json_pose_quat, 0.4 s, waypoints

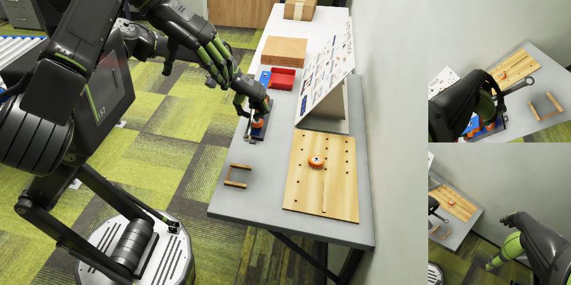R 405 -135 1282, 0 0 -100, 100 0 0, 96, tips 15 -12 123, 21 106 124, 4 106 125, -13 107 122, -28 104 102. L 473 129 991, 6 0 -100, -100 -3 -6, 2, tips 18 -34 107, 18 -57 108, 7 -45 63, -10 -43 56, -22 -42 51. Base. Camera 590 -652 1599, -22 71 -67, 96 26 -3
{"right": {"position": [0.405, -0.135, 1.282], "rotation": [0.001, -0.708, -0.707, 0.001], "gripper": 0.096, "thumb": [0.015, -0.012, 0.123], "index": [0.021, 0.106, 0.124], "middle": [0.004, 0.106, 0.125], "ring": [-0.013, 0.107, 0.122], "little": [-0.028, 0.104, 0.102]}, "left": {"position": [0.473, 0.129, 0.991], "rotation": [0.022, -0.717, 0.697, -0.020], "gripper": 0.002, "thumb": [0.018, -0.034, 0.107], "index": [0.018, -0.057, 0.108], "middle": [0.007, -0.045, 0.063], "ring": [-0.010, -0.043, 0.056], "little": [-0.022, -0.042, 0.051]}, "base": [0.000, 0.000, 0.000]}

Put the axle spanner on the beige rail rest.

{"right": {"rotation": [0.001, -0.708, -0.707, 0.000]}, "left": {"position": [0.468, 0.068, 0.935], "rotation": [0.020, -0.675, 0.737, -0.023], "gripper": 0.000, "thumb": [0.019, -0.040, 0.104], "index": [0.020, -0.053, 0.107], "middle": [0.007, -0.044, 0.064], "ring": [-0.010, -0.043, 0.058]}}
